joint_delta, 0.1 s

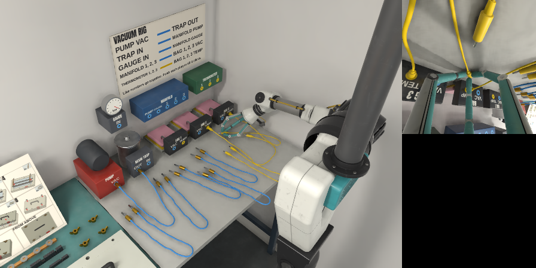R joints 20 51 -22 69 87 -47 -118, 648 -495 14, 60 36 -71, -25 93 27, 9, tips 0 -12 199, 10 7 198, -8 4 198. Torso joints 533. Base. Camera -149 555 1101, 51 -57 -64, -74 -67 0

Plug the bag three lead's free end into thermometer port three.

R501499500498500500499496t500502500i498495499m501500500 B500500500
